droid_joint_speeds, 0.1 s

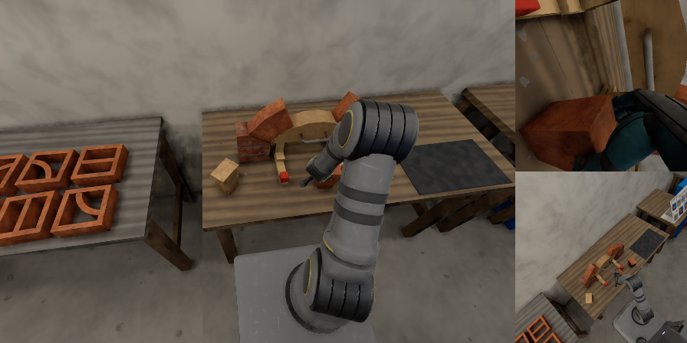R joints 20 34 5 127 40 -32 -67, 455 -178 83, -5 -53 -85, 100 -10 0, 52, tips 13 7 104, 18 72 105, 3 72 105. Torso joints 571. Base. Head -8 55. Camera 11 148 772, 57 -8 -82, -14 -99 0

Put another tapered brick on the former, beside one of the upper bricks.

[-0.16, -0.56, -0.15, 0.15, 0.45, 0.36, -0.41, 0.54, 0.000, 0.000, 0.000, 0.000, 0.000, 0.000, 0.000, 0.000, 0.000, 0.001, 0.000, 0.000, 0.00, 0.00, 0.00]
